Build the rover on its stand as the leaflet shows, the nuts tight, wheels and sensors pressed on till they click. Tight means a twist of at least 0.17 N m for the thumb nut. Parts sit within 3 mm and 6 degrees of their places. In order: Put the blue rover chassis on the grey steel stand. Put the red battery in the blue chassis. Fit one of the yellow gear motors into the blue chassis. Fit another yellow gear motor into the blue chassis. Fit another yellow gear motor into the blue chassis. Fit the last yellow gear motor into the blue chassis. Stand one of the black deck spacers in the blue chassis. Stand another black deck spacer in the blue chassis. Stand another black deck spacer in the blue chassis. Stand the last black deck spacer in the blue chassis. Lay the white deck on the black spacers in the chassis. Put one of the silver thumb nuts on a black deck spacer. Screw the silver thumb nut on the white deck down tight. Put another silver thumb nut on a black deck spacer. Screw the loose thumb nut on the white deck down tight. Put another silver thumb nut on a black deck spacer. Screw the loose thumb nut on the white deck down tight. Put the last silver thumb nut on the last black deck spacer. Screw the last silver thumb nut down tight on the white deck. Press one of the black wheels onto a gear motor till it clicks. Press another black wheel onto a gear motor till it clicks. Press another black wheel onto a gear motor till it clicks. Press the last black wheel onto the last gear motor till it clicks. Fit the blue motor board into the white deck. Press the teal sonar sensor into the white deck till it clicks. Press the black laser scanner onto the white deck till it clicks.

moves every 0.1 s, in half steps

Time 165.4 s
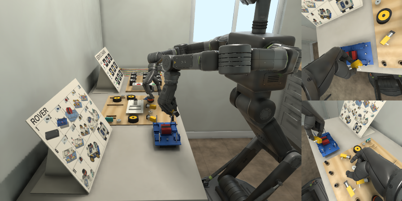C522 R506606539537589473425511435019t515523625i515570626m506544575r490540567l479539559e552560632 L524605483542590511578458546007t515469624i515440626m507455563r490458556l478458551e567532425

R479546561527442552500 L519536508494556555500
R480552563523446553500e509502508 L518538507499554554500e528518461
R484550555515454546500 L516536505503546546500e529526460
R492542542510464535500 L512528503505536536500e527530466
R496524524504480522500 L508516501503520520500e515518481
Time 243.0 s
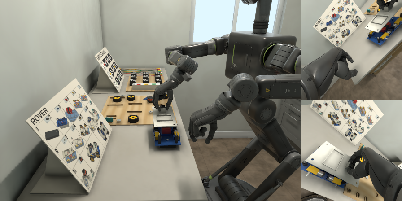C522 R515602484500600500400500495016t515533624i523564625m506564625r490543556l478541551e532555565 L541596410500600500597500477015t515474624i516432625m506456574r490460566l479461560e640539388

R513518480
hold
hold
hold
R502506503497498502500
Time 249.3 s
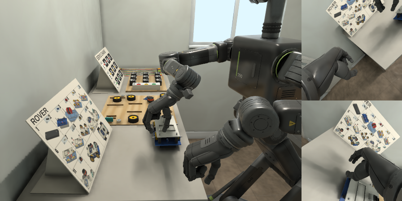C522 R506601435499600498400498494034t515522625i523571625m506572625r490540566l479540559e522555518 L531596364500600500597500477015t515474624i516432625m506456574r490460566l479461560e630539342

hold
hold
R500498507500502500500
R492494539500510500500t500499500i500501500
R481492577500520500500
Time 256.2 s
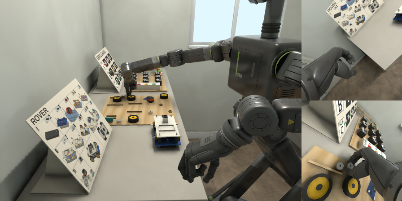C522 R462628604500600500508500600017t515532624i524564626m506563626r490540563l479540557e537562580 L531596364500600500597500477020t515470625i524433626m507436626r490460566l479461560e630540342

R501474502i499493498m500494497r500500497 Lt500497500i500506500m500506500
R503476500l501501498 Lt500498500i500504500m500501500
Ri499494498r500500497l500500498 Lt500496499i500503499m500503499r500500499l500500499
Lt500498500i500503500m500502500r500499500l500501500
Rr500501497l500500498 Lt500497499i500503499m500502499r500500499
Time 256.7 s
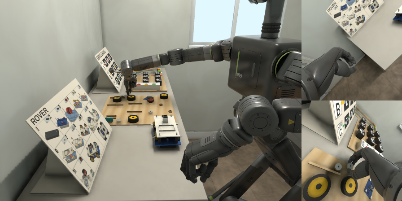C522 R462625604500600500508500600016t515531624i524562625m507563625r490540560l479540554e538560581 L531596364500600500597500477006t515463624i524442625m507443625r490460566l479461559e630540342

Lt500501500i500501500m499500500r500500501l500500501
hold
Rt502511497m499495499r499501499l500501499 Lt500501500m500499500
L502498499
Lr500500499
Rm500495498r500501499l500501499
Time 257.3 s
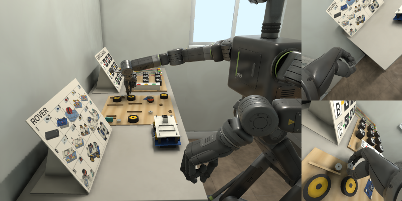C522 R462625604500600500508500600016t515531624i524563625m506562625r490542557l478541552e538560581 L531596364500600500597500477005t515463624i524443625m506443625r490460567l478461560e630540342

hold
hold
R503466488500476500500
R510438470500452500500
R520424447500432500500e564456580
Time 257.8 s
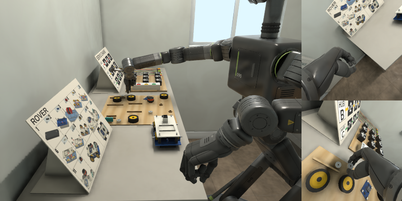C522 R462619601500600500493500600016t515531624i524563625m506562625r490542556l478542551e542557587 L530596364500600500597500477005t515463624i524443625m506443625r490460566l478461560e630540342

R529434427500424500500
R531446413499418498500
R530458408499418498500
R529466410499418498500
R530472411497418500500
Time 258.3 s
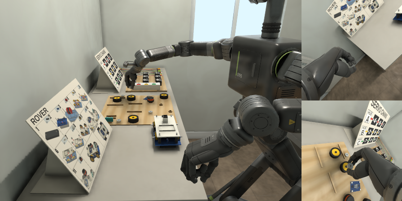C522 R469606581500600501432499573016t515531624i524563625m506562625r490542556l478542551e555551600 L531596364500600500597500477005t515463624i524444625m506443625r490460566l478461560e630540342

R528476412497416500500
R527480414497416500500
R525482415499416498500
R527484416500416500500
R525486418498418501500e510486507
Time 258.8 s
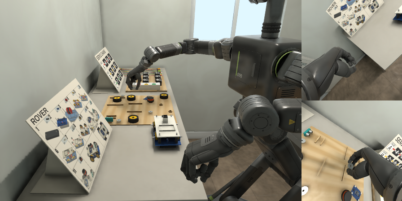C522 R476602559500600501401500510016t515531624i524563625m506562625r490542556l478542551e563548605 L531595364500600500597500477005t515463624i524444625m506443625r490460566l478461560e630540342

R525488418497416500500
R525488420499418498500
R526490419499418498500
R523492419497418500500
R522492420497416500500
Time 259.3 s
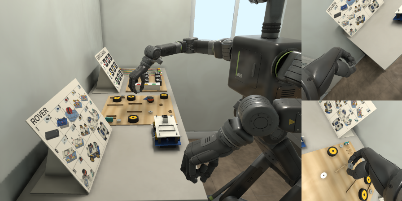C522 R482599539500600501418501443016t515531624i524563625m506562625r490542556l478542551e561547604 L531595364500600500597500477005t515463624i524444625m506443625r490460566l478461560e630540342

R522494420497416500500
R523492419498416501500
R525494420500418500500
R525494420500418500500
R526496419499418498500e436512440
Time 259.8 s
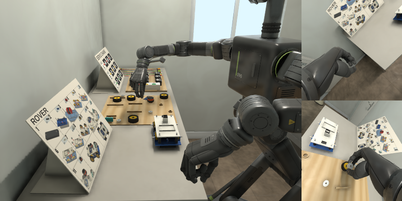C522 R487598521500600501469501405016t515531624i524563625m506562625r490542556l478542551e548551595 L531595364500600500597500477005t515463624i524443625m506443625r490460566l478461560e630540342

R526498419499418498500e433510430
R526496419500418500500e435510422
R528498418500418500500e434512412
R527498416500418500500e438508404
R528500415500418500500e440504392
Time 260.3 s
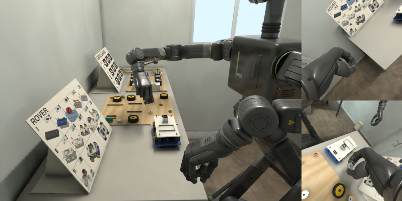C522 R494598498500600500545500411016t515531624i524563625m506562625r490542556l478542551e532554574 L531596364500600500597500477005t515463624i524443625m506443625r490460566l478461560e630540342

R527498414498418501500
R528502412500418500500 L501498502
R532502410500418500500
R532504410500418500500
R534506406500418500500e485486353
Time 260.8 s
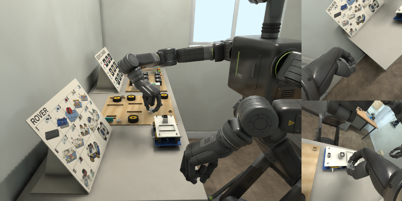C522 R500598478500600500590500455016t515531624i524563625m506562625r490542556l478542551e521554543 L530596364500600500597500477005t515463624i524443625m506443625r490460566l478461560e630540342

R534510403500418500500e497470348
R533514402498420501500e512472345
R530524408498426501500e528488350
R522538437498444501500
R512550470501468502500
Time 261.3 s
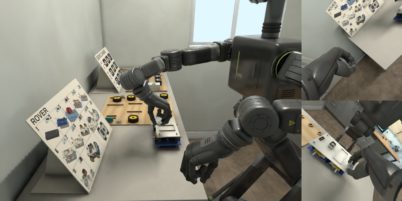C522 R508604453501600500597499525016t515531624i524563625m506562625r490542556l478542551e524551507 L531596364500600500597500477005t515463624i524444625m506443625r490460566l478461560e630539342

R503538498501486502500
R502514503498496501500t500511497r500501500
hold
hold
hold
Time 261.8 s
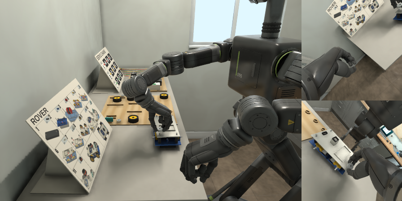C522 R509609452500600500595500531016t514531624i524562625m506563625r490543556l478542551e525553505 L530596364500600500597500477005t515463624i524444625m506443625r490460566l478461560e629539342

hold
hold
hold
hold
R501502504
R501506504
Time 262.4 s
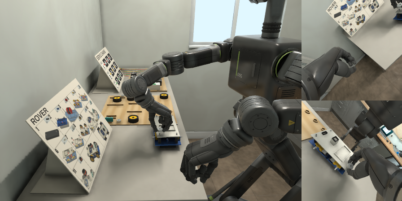C522 R509609452500600500595500531016t514531624i524562625m506563625r490543556l478542551e525553505 L530596364500600500597500477005t515463624i524444625m506443625r490460566l478461560e629539342

R501510504
R500512503t502511497
R501512502
R501510502
R502506503
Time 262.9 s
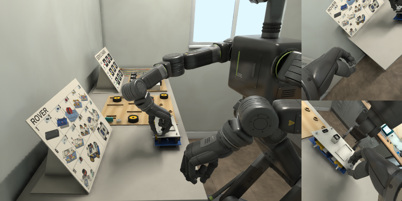C522 R508613452500600500595500531016t515531624i524562625m506563625r490543556l478542551e526555504 L530596364500600500597500477005t515463624i524444625m506443625r490460566l478461560e629539342

R502502503
hold
hold
R502496503500524500500t503513497i498493498m500494498
R502494503500550500500t503514496
R501494504500584500500e479510577
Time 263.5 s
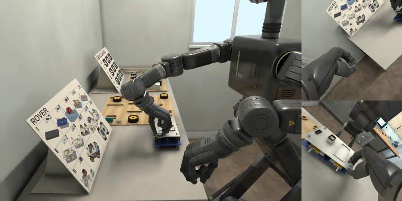C522 R509613452500600500600500509016t515531624i523562625m506562625r490543556l478542551e525556508 L530596364500600500597500477005t515463624i524444625m506443625r490460566l478461560e629539342

R501496504498606501500
R501496504498622501500
R501496504498624501500m500494497e491514633
R501496504499624498500
R502496503497618500500e504488610
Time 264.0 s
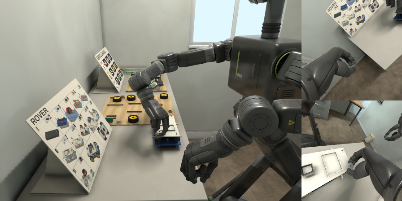C522 R508613452500600501559501420016t515531624i523562625m506563625r490543556l478542551e522559537 L530596364500600500597500477005t515463624i524444625m506443625r490460566l478461560e630540342

R502496503497606500500e504470588
R502494503498592501500
R502496503498584501500
R502494503498578501500e501458527
R502496503498576501500
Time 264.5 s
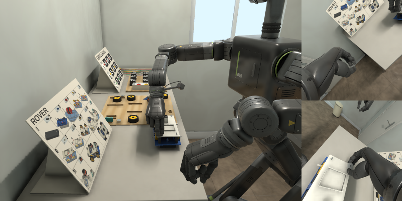C522 R509613452500600501494501400016t515531624i523563625m506563625r490543556l478542551e522551552 L530596364500600500597500477005t515463624i524444625m506443625r490460566l478461560e630539342

R502496503498574501500
R502498503500576503500
R502496503501584502500
R501496502501594502500e494522459
R501496502501604502500
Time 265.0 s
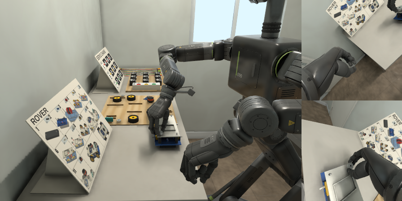C522 R509613452501600500425501434016t515532624i523563625m506563625r490543556l478542551e522552549 L530596364500600500597500477005t515463624i524444625m506443625r490460566l478461560e629539342

R501496502500616503500e491522413
R501496502500622503500
R500496500502626503500
R500496500503626500500e510518379
R501496502503626500500e510474381
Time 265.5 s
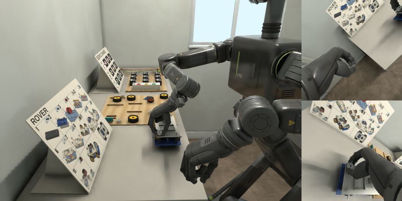C522 R509613452501600499405501531016t515532624i523563625m506563625r490543556l478542551e522559526 L530596364500600500597500477005t515463624i524444625m506443625r490460566l478461560e629540342

R501496502503624500500e511438386
R500494503504624502500e517454398
R500494503503606500500e520482424
R501494502501580502500e518492448
R501494504500546500500
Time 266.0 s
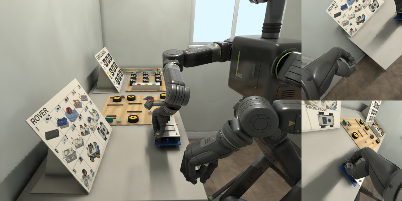C522 R509613452500600500463500593016t515532624i523563625m506563625r490543556l478542551e525551505 L530596364500600500597500477005t515463624i524444625m506443625r490460566l478461560e629539342

R501494504500520500500
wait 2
Rt501511497i499493498m500495499
Rt500505499i500497499m500498499
R502496503t500499500i500501500m500500499
R502494503500496500500m500501500e499490496
